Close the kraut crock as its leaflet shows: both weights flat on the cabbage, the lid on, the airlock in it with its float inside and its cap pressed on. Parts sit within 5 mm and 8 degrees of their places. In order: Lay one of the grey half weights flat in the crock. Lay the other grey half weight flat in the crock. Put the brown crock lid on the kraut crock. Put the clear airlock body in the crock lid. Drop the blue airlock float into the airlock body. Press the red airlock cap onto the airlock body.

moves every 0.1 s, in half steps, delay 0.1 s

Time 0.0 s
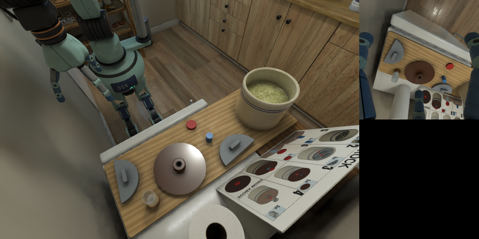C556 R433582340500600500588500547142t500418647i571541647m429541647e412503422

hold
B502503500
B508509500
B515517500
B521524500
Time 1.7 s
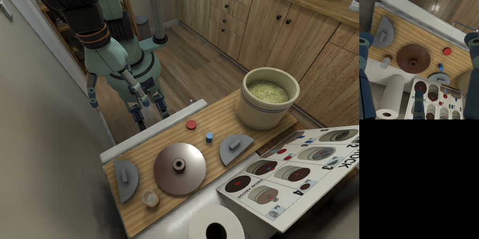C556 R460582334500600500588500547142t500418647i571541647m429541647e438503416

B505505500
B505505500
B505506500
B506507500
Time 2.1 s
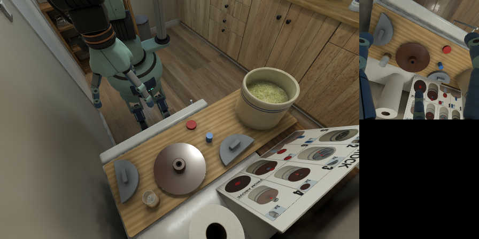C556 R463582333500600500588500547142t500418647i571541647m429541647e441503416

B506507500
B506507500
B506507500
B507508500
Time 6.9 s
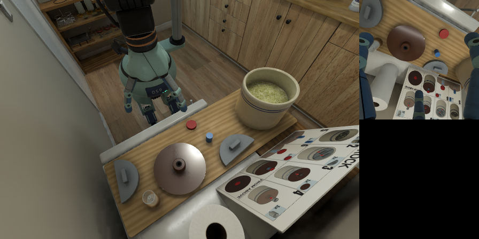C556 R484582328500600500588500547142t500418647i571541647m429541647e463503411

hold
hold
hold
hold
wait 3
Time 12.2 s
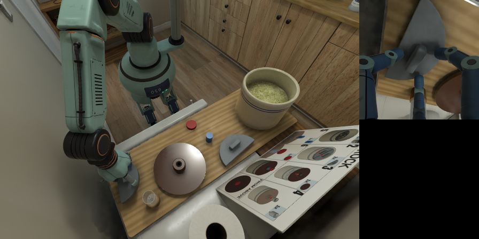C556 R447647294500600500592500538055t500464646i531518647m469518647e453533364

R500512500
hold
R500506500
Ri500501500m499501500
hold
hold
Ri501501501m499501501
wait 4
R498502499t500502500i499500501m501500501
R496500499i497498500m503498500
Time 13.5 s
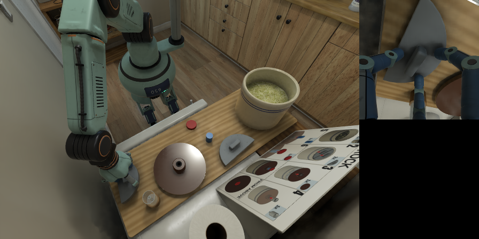C556 R447648294500600500592500538055t500464646i531517646m469518646e453534364

R496500499t500509498i488493496m513493496
R498500499t500517495i478487491m522487491
Rt500522492i474485487m526485487
Rt500518493i480489490m520489490
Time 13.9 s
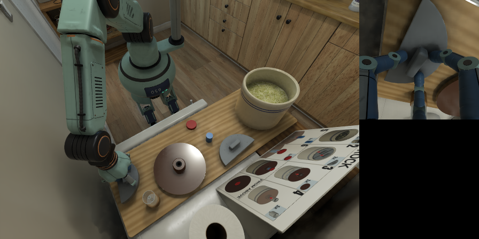C556 R446648294500600500592500538031t500474644i519511643m481511643e453534364

Rt500514495i488491494m512491494
Rt500516494i493491497m507491497
hold
Rt500518492i492489495m508489495
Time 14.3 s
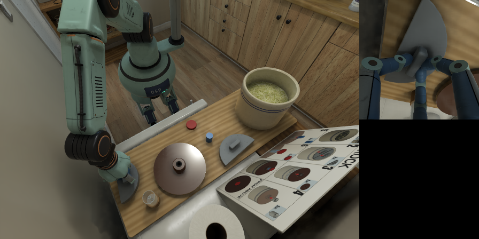C556 R446647294500600500592500538010t500481643i507507640m493507640e453534364

Rt500519491i491488493m509488493
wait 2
R500500500i492487493m508487493
R500498500
R500494500
R500490500t500520489i492486492m507486492
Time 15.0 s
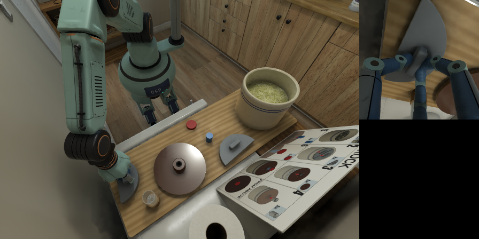C556 R446647294500600500592500538010t500480645i507507641m493507641e453533364

R500484500
R500478500t500521489i493486493m507486493
R498480499
R498482499t500518491i488490490m512490490
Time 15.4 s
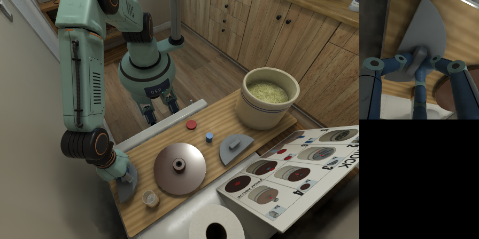C556 R446644294500600500592500538010t500480645i507506642m493506642e453532366

R500486500
R502488501
hold
R500496500
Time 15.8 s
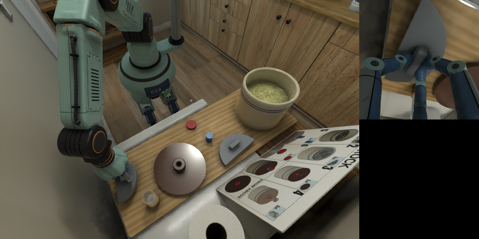C556 R446642294500600500592500538009t500480645i506507641m494507641e453531366

hold
hold
R500494500
R499490502
R501482502
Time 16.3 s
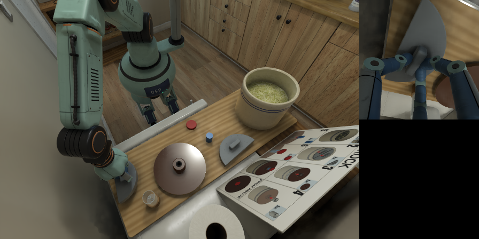C556 R446641294500600500592500538009t500480645i506507641m494507641e453531367

R503474503500502500500
R503468503
R503460503500502500500
R505452504500504500500
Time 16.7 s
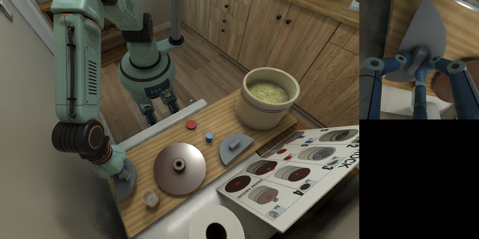C556 R447636295500600500593500537009t500480645i506507641m494507641e453529368

R509444505500504500500
R518440509500506500500i489489491m510489491
R529440514500512500500
R544450521500516500500
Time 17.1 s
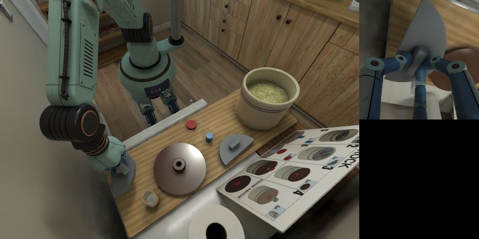C556 R451623296500600500595500531009t500480645i506507641m494507641e455522375

R557460526500518500500
R564468530500520500500
R568474533500520500500
R568478533502520501500
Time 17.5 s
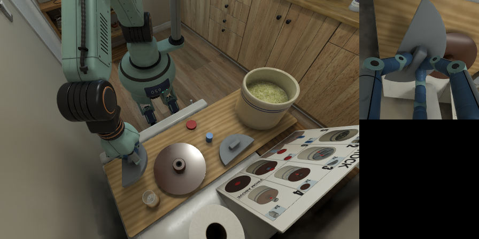C556 R462617302500600499598500519009t500480645i506507641m494507641e459518380

R566478533502522501500
R566478533501522498500
R566480533501520498500
R564480532500520500500
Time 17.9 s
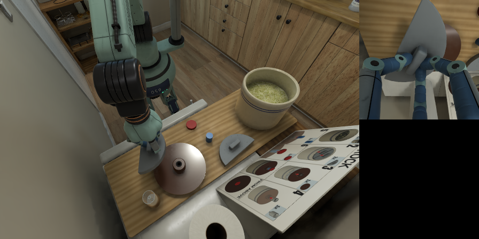C556 R477612309500600500600500503009t500480645i506507641m494507641e464514387

R564480530500520500500
R566482531500520500500
R566482531501522498500
R566478531501522498500
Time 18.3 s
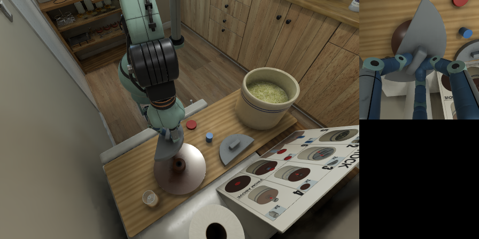C556 R492609316499600500599501487009t500480645i506507641m494507641e468512392

R568476531500520500500
R571478530502520501500
R571478530502520499500
R570480532501520498500
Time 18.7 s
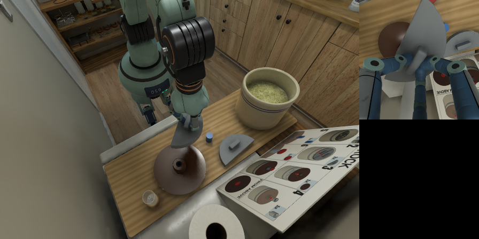C556 R510604323500600500595500469009t500480645i506507641m494507641e473511396

R566480531500520500500
R568482531500522500500
R570484532500520500500t500519490i490488491m509488491
R568488531501520498500
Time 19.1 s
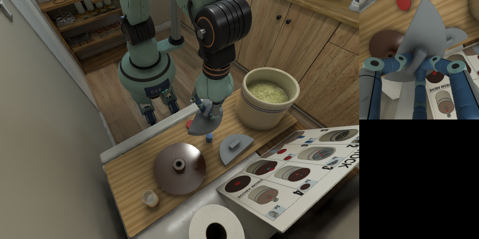C556 R523601329499600500590501456009t500480645i506507641m494507641e476511397

R566490531501518498500
R570490532500518500500
R572492532500518500500t500519491i488490491m512490491
R570496532501518498500
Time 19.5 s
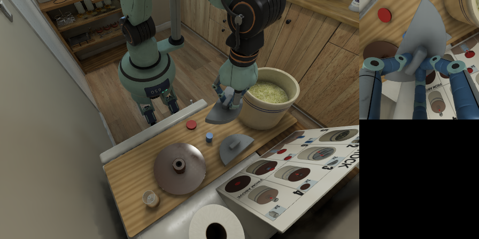C556 R538599336499600500583500444009t500480645i506506641m494506641e482512398

R570498532501518498500
R568498531500518500500
R568500533500518500500
R568500533501516498500
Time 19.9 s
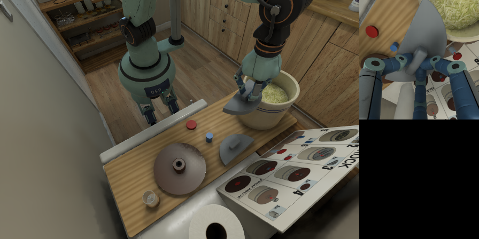C556 R554600342499600500574500433009t500480645i506507641m494507641e489516398

R566502531501516498500
R567502529501516498500
R563500526500516500500
R558498524500514500500
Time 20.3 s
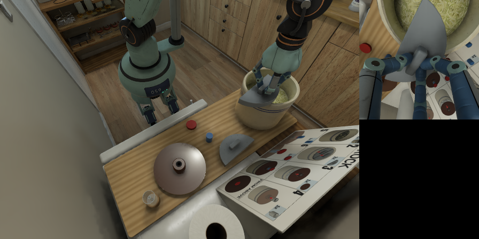C556 R570601350499600500564500423009t500481645i506507641m494507641e500522398

R552498523501512498500
R544498521501510498500
R536498518500510500500
R530498512500508500500
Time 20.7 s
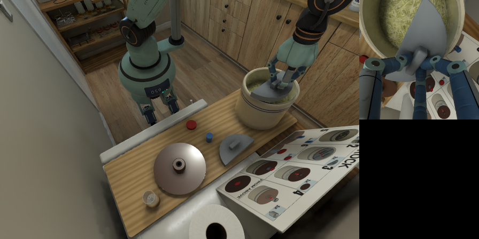C556 R580601354499600500557500418009t500481645i506507641m494507641e507527399

R522498510501506498500
R515496506
R509496505500502500500
hold
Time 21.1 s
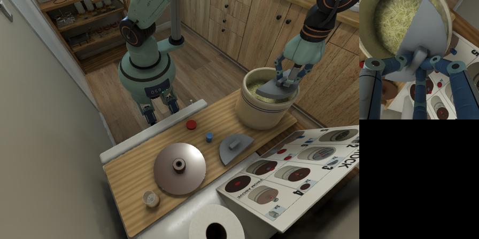C556 R584601355500600500555500416009t500481645i506507641m494507641e509529399

hold
R500496500
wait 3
R502500501
R502504501
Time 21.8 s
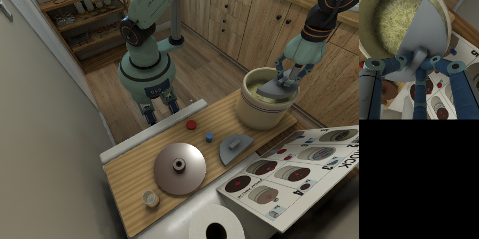C556 R584601356500600500554500416009t500481645i506507641m494507641e510529399

R502506501
R502510501
R502514501
R502520499
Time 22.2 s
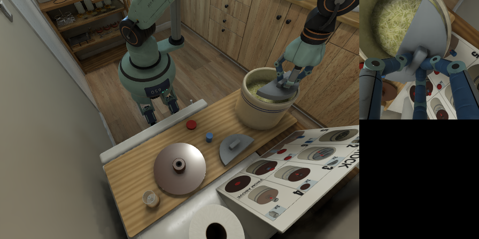C556 R585603356500600500554500416009t500481645i506507641m494507641e510530398

R501522498
R498526499
R498526501
R499528502
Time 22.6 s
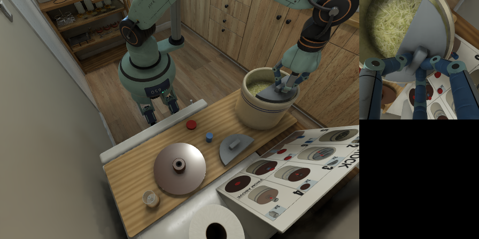C556 R585610355500600500554500416009t500481645i506507641m494507641e511531398

R500526500
R500524500
R500522500
R500520500
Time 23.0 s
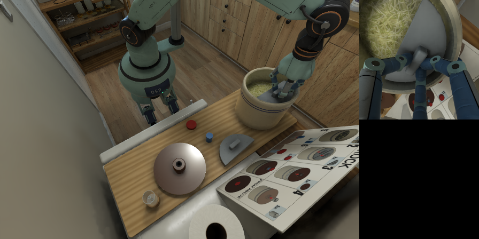C556 R585616355500600500554500416009t500481645i506507641m494507641e512532397

R500516500
R500512500
R498510501
R498506501
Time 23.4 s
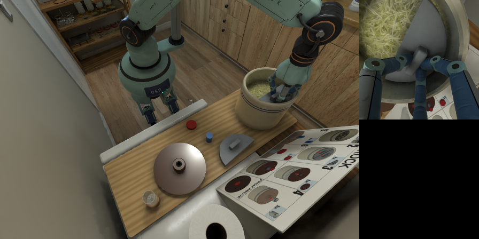C556 R586620355500600500554500416009t500481645i506507641m494507641e513534397

hold
R500502500
hold
hold
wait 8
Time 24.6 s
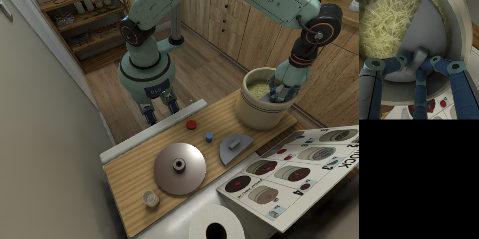C556 R585621356500600500554500416009t500481645i506507641m494507641e513534397

hold
hold
hold
hold
hold
hold
hold
hold
hold
hold
Rt500517491m511488490
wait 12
R500502500
R500504500
hold
hold
hold
R499506498t500509496i494494496m506494496
Rt500501500i499500500m501500500
R500506500t500498500i502501500m498501500
Rt500496500i503502500m496502500
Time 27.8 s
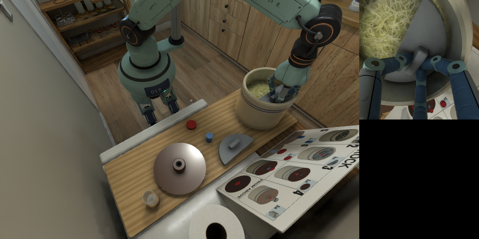C556 R585621355500600500554500416011t500480646i507508642m494508642e513534396

Rt500492500i511505502m489504502
Rt500491501i516506504m484506504
Rt500496501
Rt500499501i510503503m490504503
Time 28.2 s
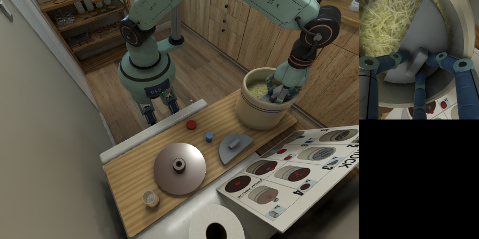C556 R585621356500600500554500416032t500471646i518512644m483512644e513534396

Ri508503503m492503503
Ri507503502m492503502
Ri507503502m493504502
Ri506504501m493504502
